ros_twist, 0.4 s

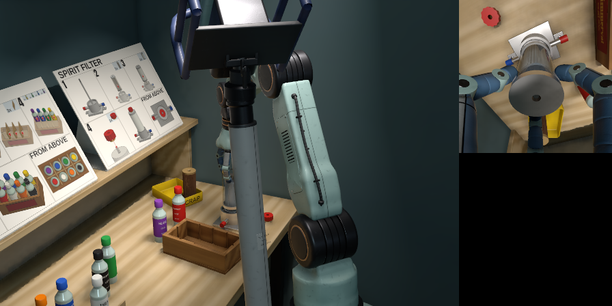R 464 -69 165, -1 1 -100, 34 94 0, 51, tips 0 -32 146, 29 17 146, -30 18 146. Base. Camera -851 728 871, 79 -47 -38, -52 -86 -1

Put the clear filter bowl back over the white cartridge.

twist: {linear: {x: -0.001, y: -0.001, z: -0.047}, angular: {x: 0.00, y: 0.00, z: 0.00}}
gripper: {position: 0.036}
thumb: {thumb_x: 0.000, thumb_y: 0.000, thumb_z: 0.000}
index: {index_x: 0.000, index_y: 0.000, index_z: 0.000}
middle: {middle_x: 0.000, middle_y: 0.000, middle_z: 0.000}
cmd_vel: {linear: {x: 0.000, y: 0.000}, angular: {z: 0.000}}
